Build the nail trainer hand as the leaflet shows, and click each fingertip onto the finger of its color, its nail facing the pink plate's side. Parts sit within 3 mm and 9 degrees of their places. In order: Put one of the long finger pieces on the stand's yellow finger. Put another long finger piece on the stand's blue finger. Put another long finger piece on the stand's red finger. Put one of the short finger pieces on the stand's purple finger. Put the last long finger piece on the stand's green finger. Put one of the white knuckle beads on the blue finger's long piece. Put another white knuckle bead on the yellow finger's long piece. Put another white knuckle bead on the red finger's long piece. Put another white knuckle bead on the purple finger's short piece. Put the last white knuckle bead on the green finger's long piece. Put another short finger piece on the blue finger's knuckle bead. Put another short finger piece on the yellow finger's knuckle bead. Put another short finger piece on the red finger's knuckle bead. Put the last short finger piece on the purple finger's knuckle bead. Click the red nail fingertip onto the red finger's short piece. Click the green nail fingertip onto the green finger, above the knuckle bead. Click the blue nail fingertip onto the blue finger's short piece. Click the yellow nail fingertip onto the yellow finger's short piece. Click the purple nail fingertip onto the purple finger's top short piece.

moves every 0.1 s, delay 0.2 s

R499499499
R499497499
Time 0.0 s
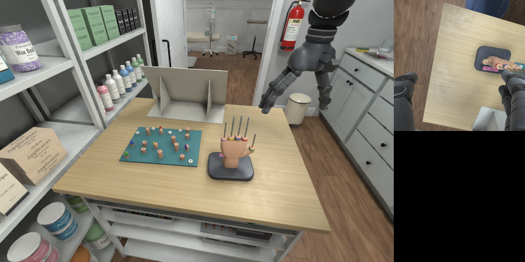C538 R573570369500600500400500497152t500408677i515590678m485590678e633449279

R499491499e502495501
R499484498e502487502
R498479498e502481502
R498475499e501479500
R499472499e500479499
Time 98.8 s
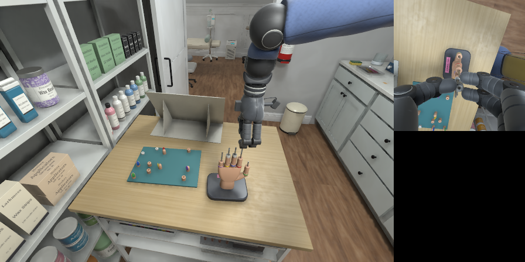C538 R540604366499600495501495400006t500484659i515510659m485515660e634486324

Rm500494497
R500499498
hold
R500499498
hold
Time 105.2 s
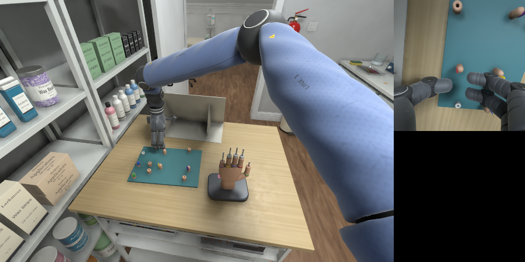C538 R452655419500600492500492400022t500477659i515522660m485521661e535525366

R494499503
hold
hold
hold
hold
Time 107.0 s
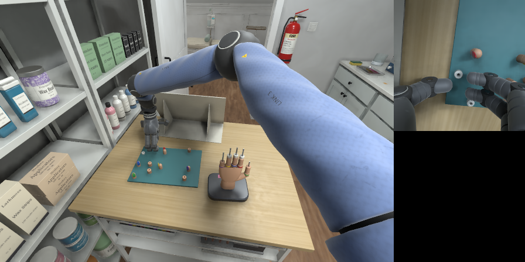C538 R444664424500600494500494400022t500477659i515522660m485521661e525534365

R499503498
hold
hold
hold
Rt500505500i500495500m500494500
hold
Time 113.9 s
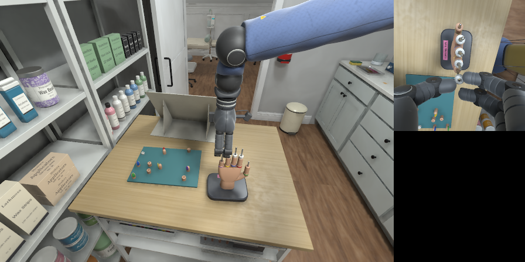C538 R521616367499600492494492400006t500484659i515514660m485509659e618493340

R499509499e499504503
R499514499
R499515499
R499515499
R499512499
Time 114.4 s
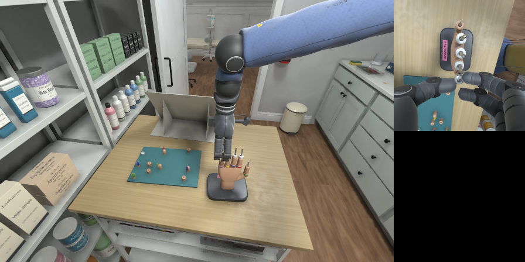C538 R520621367499600492494492400006t500483659i515514660m485509659e617495342

R499508499
hold
hold
R499499499
hold
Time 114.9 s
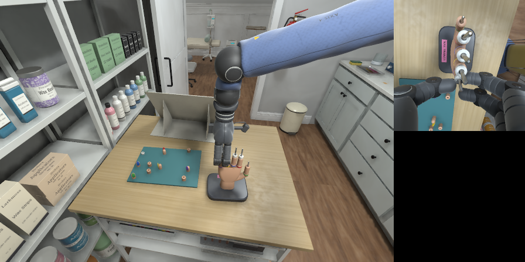C538 R520627366499600492494492400006t500483659i515514660m485509659e617499344

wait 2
Rt500502500i500497499
Rt500499500i500499500
Rt500498500i500502500m500502500
Rt500497500i500503500m500503500
Rt500495500i500506500m500509500
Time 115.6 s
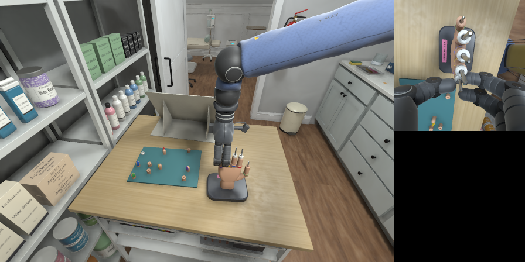C538 R520627367499600492494492400006t500483659i515514660m485509659e617499344

Rt500495500i500506500m500510501
hold
Rm500505501
hold
hold
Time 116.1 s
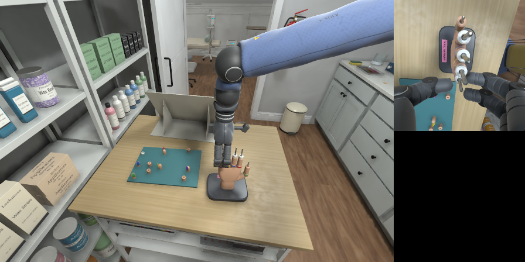C538 R520627367499600492494492400020t500477659i515520660m485519659e617499344

R498493499
R498483499
R497475499
R494471500e497484492
R486476504
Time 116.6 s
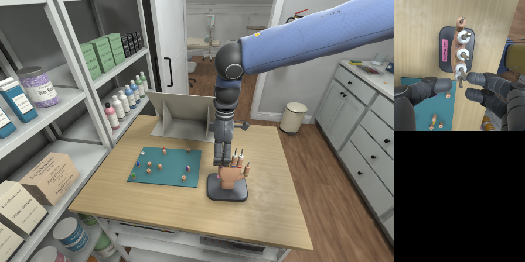C538 R520624367499600492494492400022t500477659i515521660m485521660e618498343

R475487510
R463501518
R454513526e454509526
R450521528e449513527
R450526526501500500500e449519526
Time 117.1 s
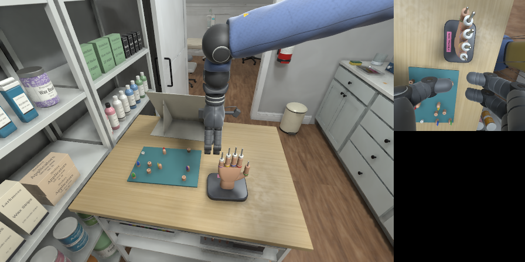C538 R510615372499600492494492400022t500477659i515521660m485521660e607493345

R450528524e450523524
R450530525e449525522
R451531526502500500500
R450531525
R450530525
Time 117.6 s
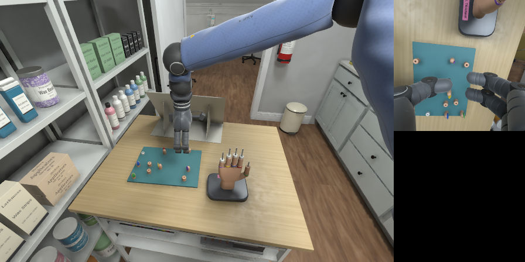C538 R483630387500600491494491401022t500477659i515521660m485521660e578502359

R450528526
R448527527503500501500e443528507
R447526527e440527503
R449524525e440529500
R453520524e444529497
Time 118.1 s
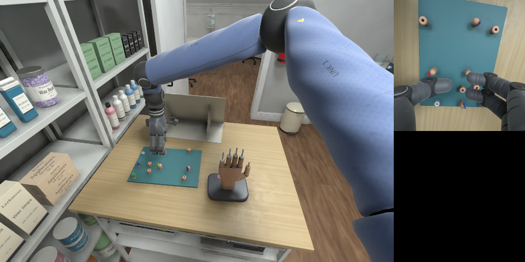C538 R455647402500600492494492400022t500477659i515521660m485521660e546517365

R461515520e452525495
R473509515
R485504509
R495500504
R500499500
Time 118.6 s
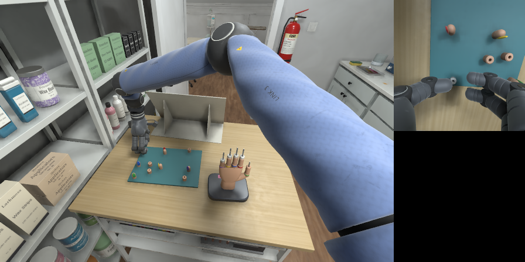C538 R432657414500600492494492400022t500477659i515521660m485521660e519530363

hold
hold
hold
hold
R500499499
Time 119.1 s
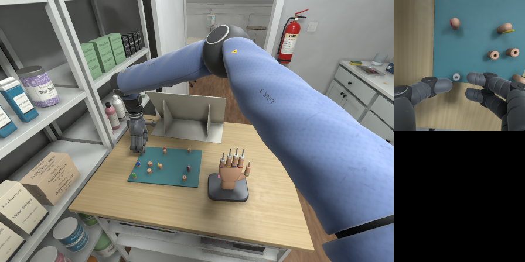C538 R431658415500600494494494400022t500477659i515521660m485521660e517530363

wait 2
R500510500
R500520501
R500522501
R500517500
R500512497
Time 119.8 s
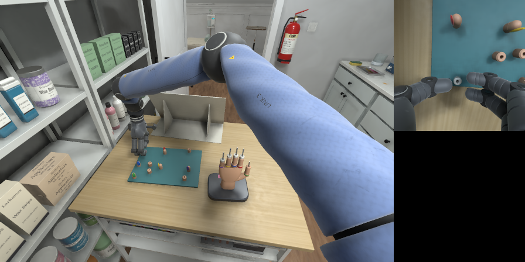C538 R431664416500600494494494400022t500477659i515521660m485521660e516534363

R500507498
hold
R500500499
hold
hold
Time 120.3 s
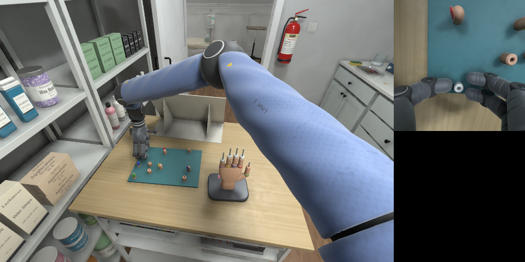C538 R431669416500600494494494400022t500477659i515521660m485521660e516538364

Rt500506499i500495499m500496500
Rt500507500i500495500m500495500
Rt500506500i500495500m500495500
Rt500504500i500495500m500495500
Rt500503500i500496500m500495500
Rt500498500i500500499m500500499
Rt500500498i500500499m500499499
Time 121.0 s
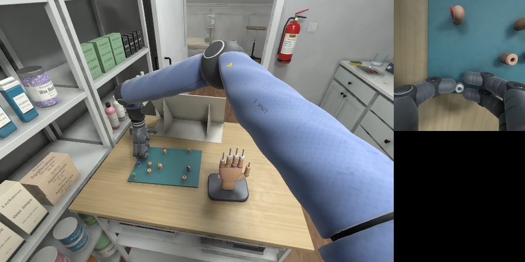C538 R431669416500600494494494400010t500483659i515515660m485516660e516538364

Rt500502498i500499499m500498499
Rm500498499
Ri500498499m500497499
Rt500503499i500498500
R500497498
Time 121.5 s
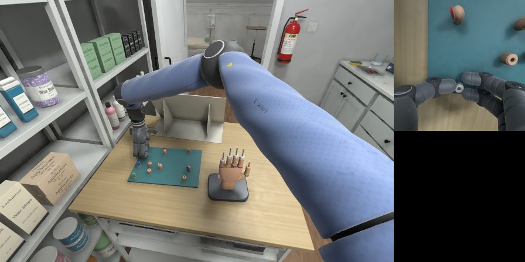C538 R431669416500600494494494400008t500484658i515513659m485515660e516538364

R500495498m500496499
R500492499i500499500
R500490499
R501487499m500495498
R501487499
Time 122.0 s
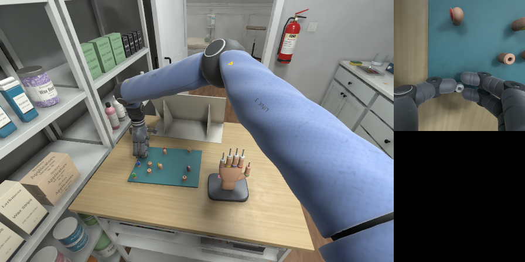C538 R431668416500600494494494400007t500484658i515511659m485515660e516537364

R501491499
hold
hold
hold
R509498494
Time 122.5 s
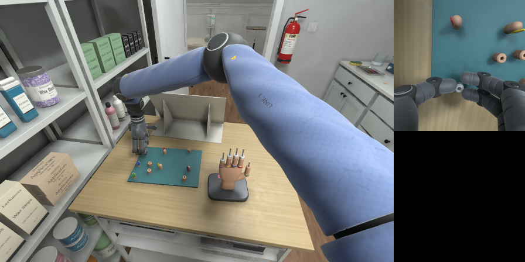C538 R431663416500600494494494400006t500484658i515511659m485515660e517534364

R521496489
R533489484e536484506
R541482481
R545478480
R547476480
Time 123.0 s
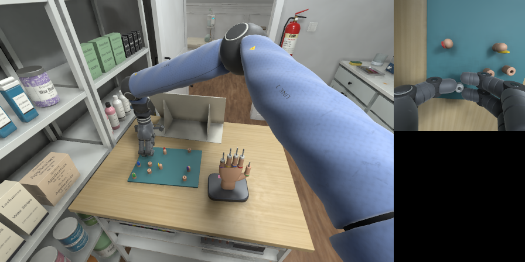C538 R442660411500600495494495400006t500484658i515511659m485515660e528530365

R546474479
R545472479
R545470479e545475492
R544468480
R543467480
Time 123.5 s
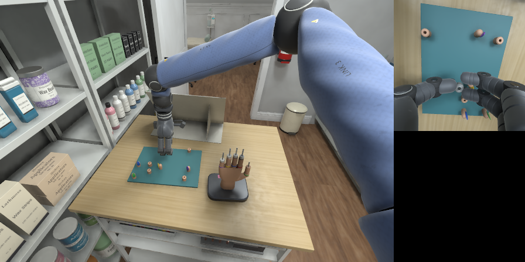C538 R468647400499600495494495400006t500484658i515511659m485515660e558516365

R544467480
R544467480e543477483
R543466480e540477481
R542466480e542479479
R542468480e541482478
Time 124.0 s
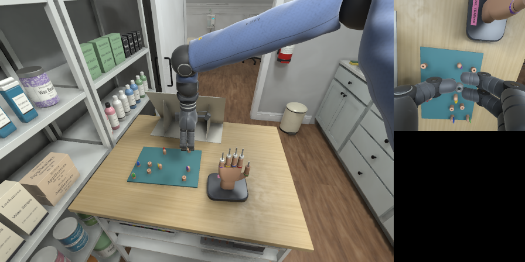C538 R492629389499600495494495400006t500484658i515511659m485515660e585502357

R542469480e541483476
R542471479e540485475
R544472478e542487472
R546474479e543490470
R548477479e544493468
